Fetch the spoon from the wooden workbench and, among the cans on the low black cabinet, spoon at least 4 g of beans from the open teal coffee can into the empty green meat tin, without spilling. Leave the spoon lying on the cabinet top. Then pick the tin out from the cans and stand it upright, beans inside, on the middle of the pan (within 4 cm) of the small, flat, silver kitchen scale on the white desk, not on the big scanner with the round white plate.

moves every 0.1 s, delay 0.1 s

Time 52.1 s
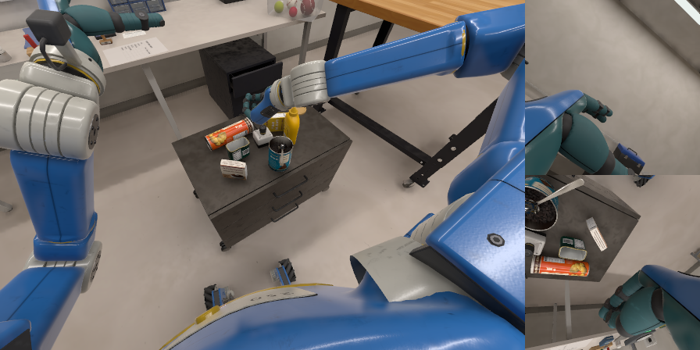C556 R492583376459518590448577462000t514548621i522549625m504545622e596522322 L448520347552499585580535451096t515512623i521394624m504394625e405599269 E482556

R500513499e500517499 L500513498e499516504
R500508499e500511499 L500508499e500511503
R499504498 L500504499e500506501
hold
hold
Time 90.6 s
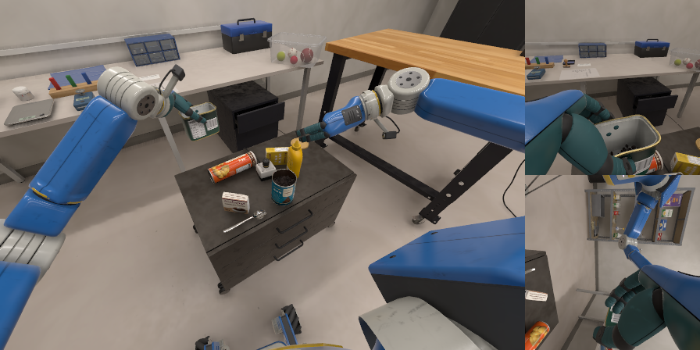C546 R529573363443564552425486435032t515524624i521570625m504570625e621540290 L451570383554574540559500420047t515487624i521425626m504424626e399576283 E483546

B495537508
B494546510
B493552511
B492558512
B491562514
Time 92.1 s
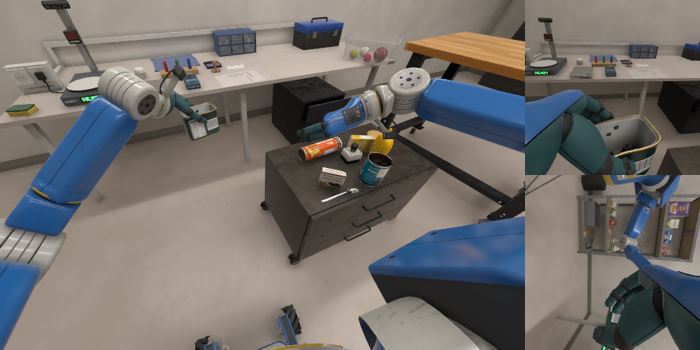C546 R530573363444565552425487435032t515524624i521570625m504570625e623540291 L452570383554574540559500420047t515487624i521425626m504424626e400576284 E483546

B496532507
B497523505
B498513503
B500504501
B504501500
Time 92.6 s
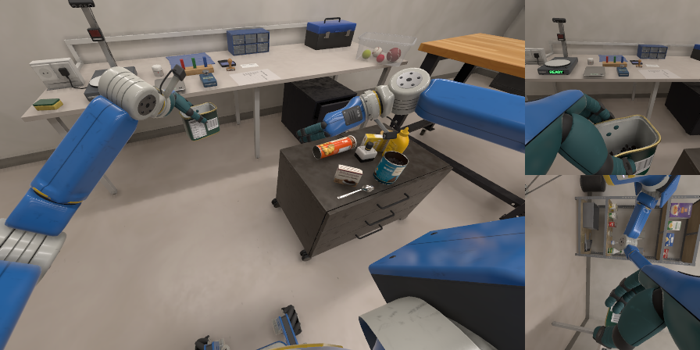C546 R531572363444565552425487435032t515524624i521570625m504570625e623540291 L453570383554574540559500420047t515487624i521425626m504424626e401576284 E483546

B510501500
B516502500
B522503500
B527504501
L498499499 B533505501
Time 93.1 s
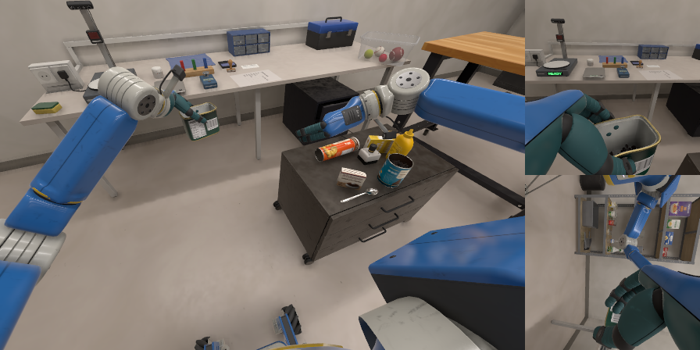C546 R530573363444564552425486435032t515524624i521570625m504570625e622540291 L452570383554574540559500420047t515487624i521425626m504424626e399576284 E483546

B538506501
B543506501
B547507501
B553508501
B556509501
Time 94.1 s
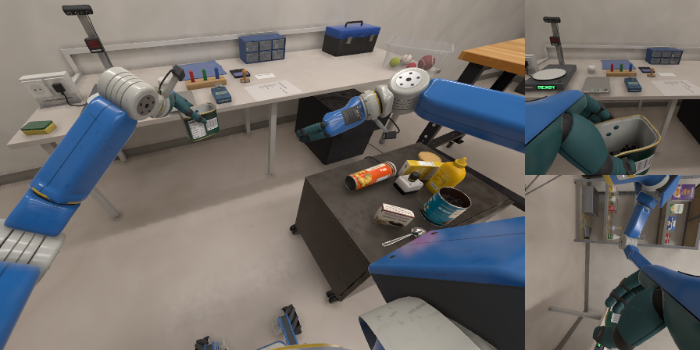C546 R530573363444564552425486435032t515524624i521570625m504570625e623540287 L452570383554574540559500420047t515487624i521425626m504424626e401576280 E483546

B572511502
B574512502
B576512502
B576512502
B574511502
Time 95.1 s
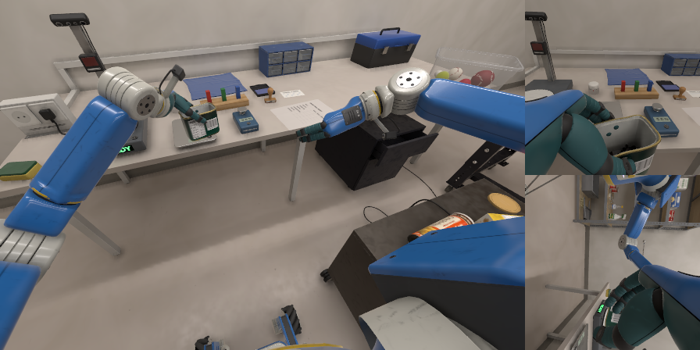C546 R530573363444565552425486435032t515524624i521570625m504570625e622540290 L452570383554574540559500420047t515487624i521425626m504424626e400576283 E483546

B565510502
B561509501
B556508501
B554508501
B549508501
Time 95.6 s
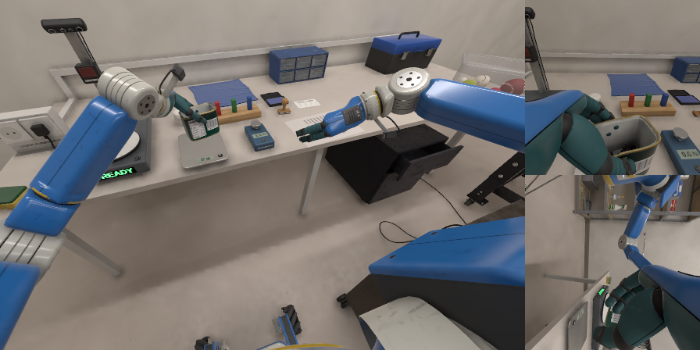C546 R530573363444565552425486435032t515524624i521570625m504570625e622540290 L452570383554574540559500420047t515487624i521425626m504424626e399576283 E483546

B544507501
B539506501
B534505501
B529505501
B523504501
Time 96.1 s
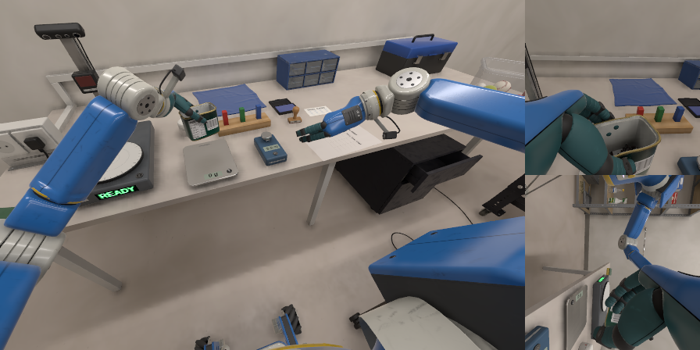C546 R530573363444565552425486435032t515524624i521570625m504570625e622540290 L452570383554574540559500420047t515487624i521425626m504424626e399576283 E483546

B517502501
B511501500
B506501500
hold
Lt502486498i499509498
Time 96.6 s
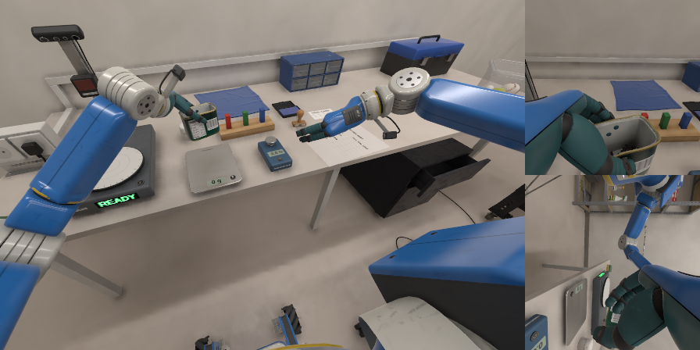C546 R530573363444565552425486435032t515524624i521570625m504570625e622540290 L452570383554574540559500420047t515487624i521425626m504424626e399576283 E483546

hold
hold
hold
E512496
E535488
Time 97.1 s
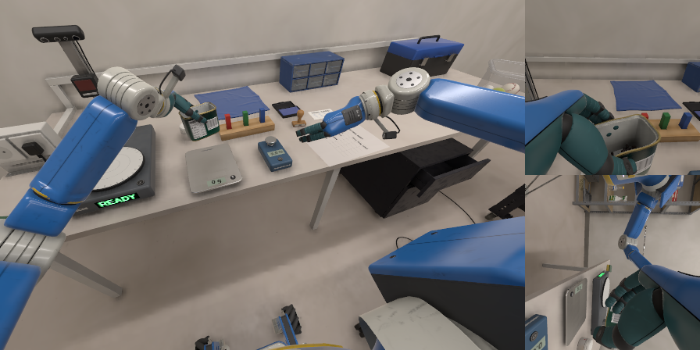C546 R531573363444565552424486436032t515524624i521570625m504570625e622540289 L453570383554574539559500419047t516487624i521425625m504425626e400576284 E483545

E560480
E570476
E557481
Lt500486499m501505499
hold
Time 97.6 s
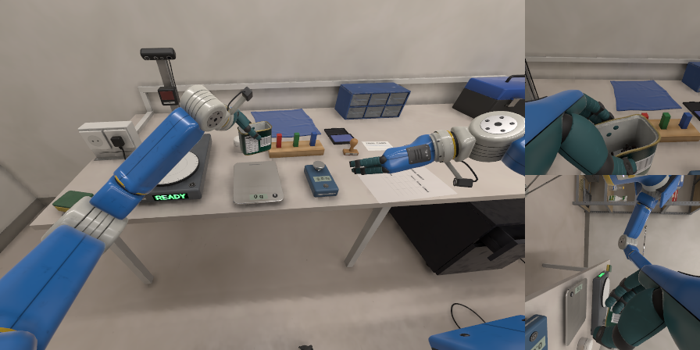C540 R567575347461565566409486460032t515524624i521570625m504570625e634542251 L498572389563574523534500406047t516487624i521425625m504425626e419578309 E499540

hold
Lt500485499
hold
hold
L499500499
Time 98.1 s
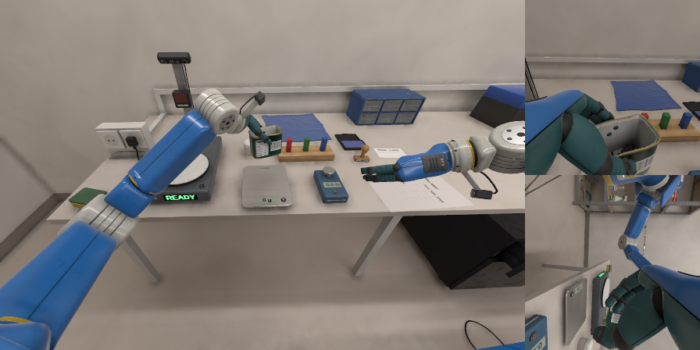C540 R569575346462564566409486461032t515524624i521570625m504570625e634542249 L501572389564574522532500405047t516487625i521425625m505425626e420578310 E500540

L499510499
L500522499
L500534500
L499539500500499500500
L499541500
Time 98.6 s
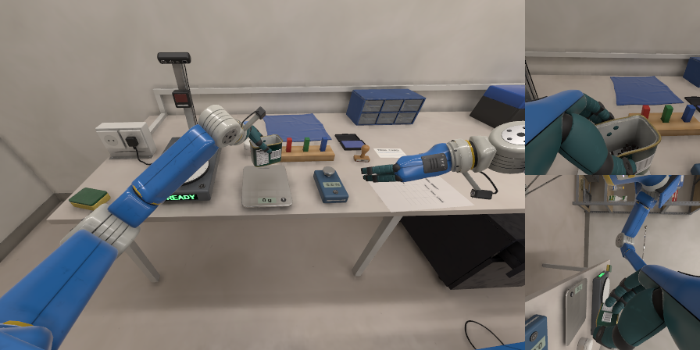C540 R569575346462565566409486461032t515524624i521570625m504570625e634542249 L501585389563574522533500405047t516487625i521425625m505425626e419586306 E500540

L500537500
L499532500
L499526499e498510493
L499518499
L498512499
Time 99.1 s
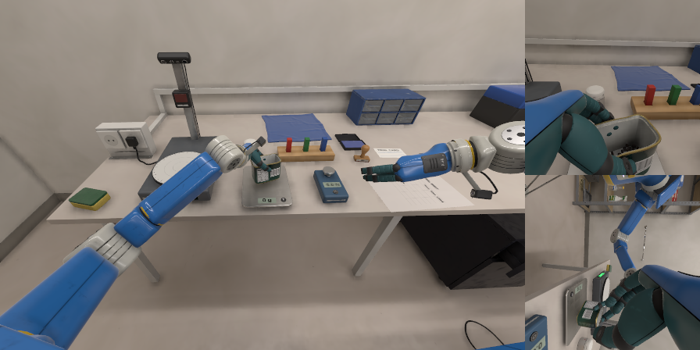C540 R569575346462565566409486461032t515524624i521570625m504570625e634542249 L501600389563574522533500405047t516487625i521425625m505425626e419592302 E500540

L499508499
L500505499
hold
L499501499
hold
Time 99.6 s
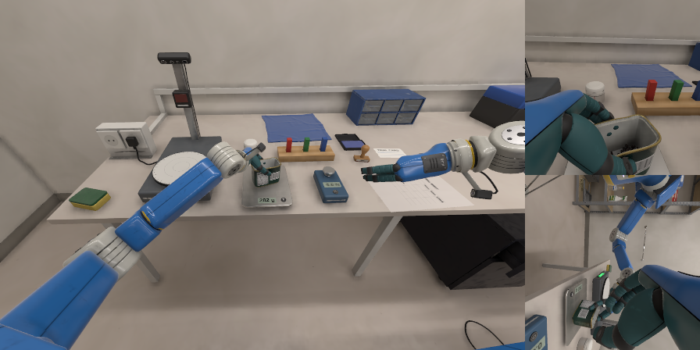C540 R569575346462564566409486461032t515524624i521570625m504570625e634542249 L501603390563574522533500406047t516487625i521425625m505425626e419594301 E500540

hold
hold
hold
hold
Lt499490499i500505499m500503499
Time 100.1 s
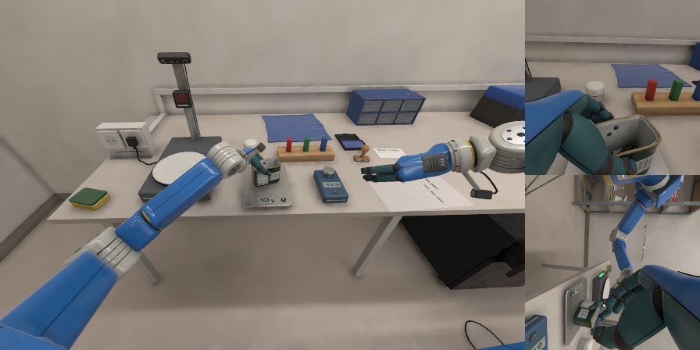C540 R569575346462564566409486461032t515524624i521570625m504570625e634542249 L501603390563574522533500406047t516487625i521425625m505425626e419594301 E500540

Lt500498500i500501500m500501500
Lt500502500i500499500m500498500
Lt500504500i500497500m500496500
Lt500506500i500493500m500491500
Lt499518499i500480500m500480500
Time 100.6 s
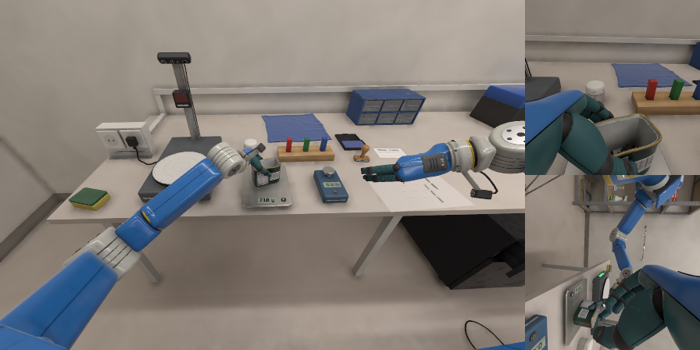C540 R569575346462564566409486461032t515524624i521570625m504570625e634542249 L501604390563574522533500406053t516490625i521422625m505422626e419594301 E500540

Lt499520498i500477500m499477500
Li500483500m499481499
Lt500507499
Lt500502500i500497499
Lm500499500
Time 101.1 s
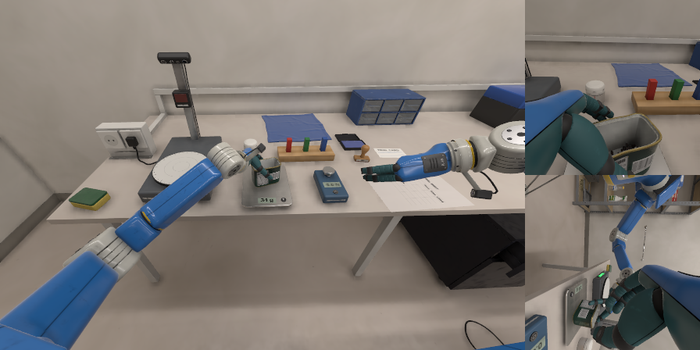C540 R569575346462564566409486461032t515524624i521570625m504570625e634542249 L501604390563574522533500406096t515510623i521399625m504396625e419594301 E500540

hold
Li500499500
hold
hold
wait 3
L499496499
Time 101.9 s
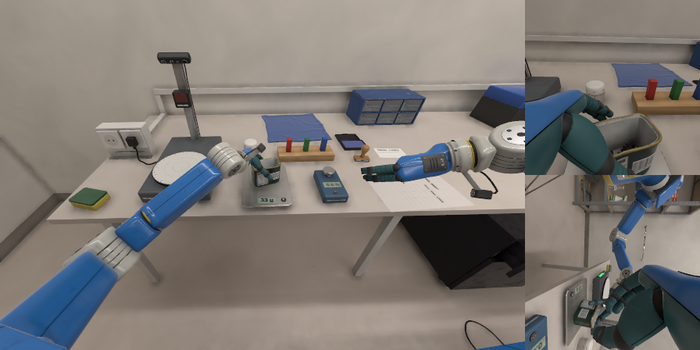C540 R569575346462565566409486461032t515524624i521570625m504570625e634542249 L501604390563574522533500406096t515510624i521397625m504396625e419594301 E500540

L497488498
L495477498
L493468497
L491461496
L487454494
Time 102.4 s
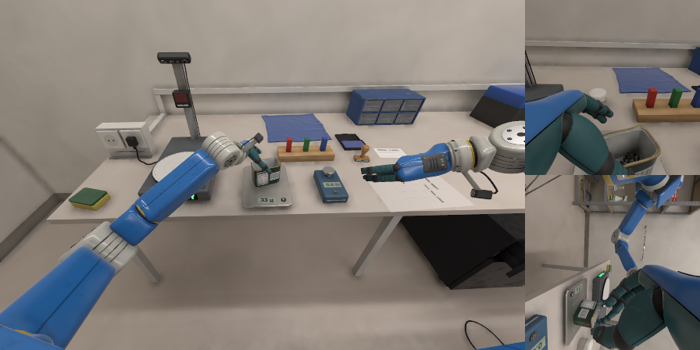C540 R569575346462564566409486461032t515524624i521570625m504570625e634542249 L498592389563574522533500406096t515510624i521397625m504396625e417590303 E500540

L483448494e489475509
L481445493e488472509
L481445493e490472509
L483452493e493475508
L487462494
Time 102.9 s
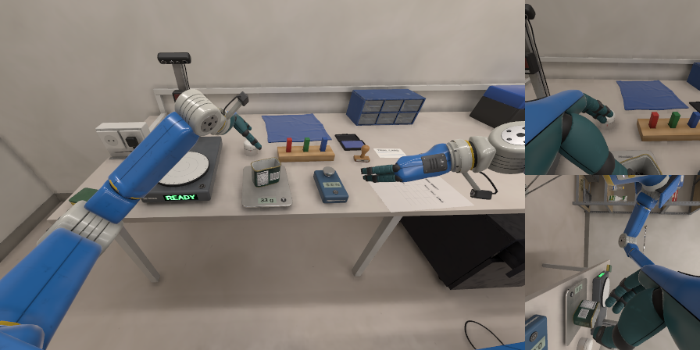C540 R569575346462564566409486461032t515524624i521570625m504570625e634542249 L490566386563574522533500406096t515510624i521397625m504396625e412577308 E500540

L493479497
L497493499
hold
hold
hold
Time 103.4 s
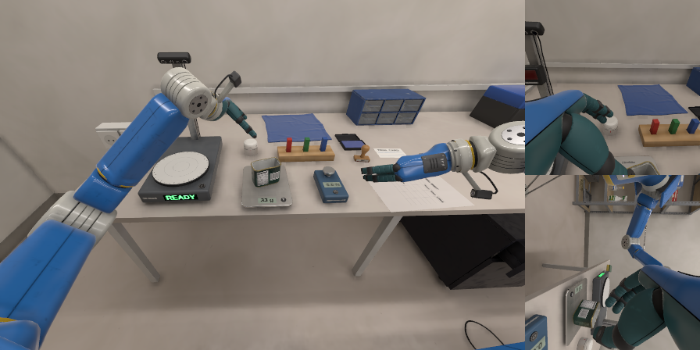C540 R569575346462565566409486461032t515524624i521570625m504570625e634542249 L488561385563574522533500406096t515510624i521397625m504396625e411574308 E500540

hold
hold
hold
hold
hold
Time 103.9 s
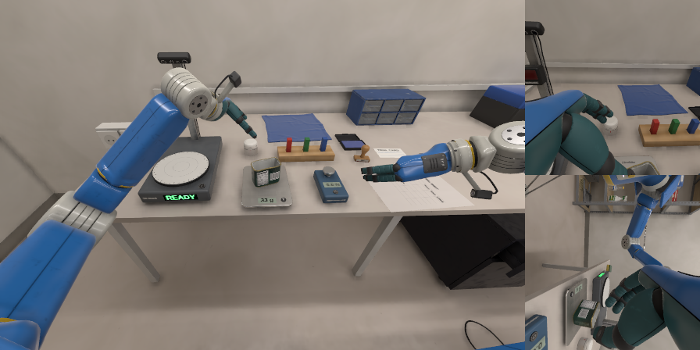C540 R569575346462564566409486461032t515524624i521570625m504570625e634542249 L488561385563574522533500406096t515510624i521397625m504396625e411574308 E500540

done
